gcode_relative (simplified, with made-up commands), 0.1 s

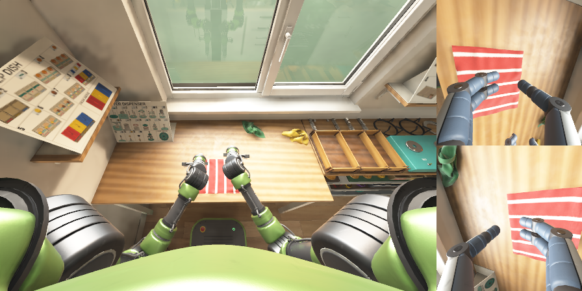R 492 -79 952, 37 -6 -93, -93 0 -37, 32, tips 0 -24 144, 12 25 145, -12 25 145. L 442 98 950, 34 6 -94, 94 -4 34, 30, tips 0 23 143, 12 -25 146, -12 -25 145. Base. Head 0 58. Camera 100 0 1708, 53 0 -85, 0 -100 0

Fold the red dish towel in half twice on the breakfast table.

T1 G91 G1 X1.2 Y-0.6 Z-2.5 A-1.0 B-2.5 C1.8 S40.2
T2 G91 G1 X-1.8 Y-0.5 Z-2.0 A0.6 B-2.4 C-2.1 S37.2
T2 M100 (thumb) 0.0 3.7 0.6
T2 M100 (index) 0.0 -1.9 0.4
T2 M100 (middle) 0.0 -1.5 0.3
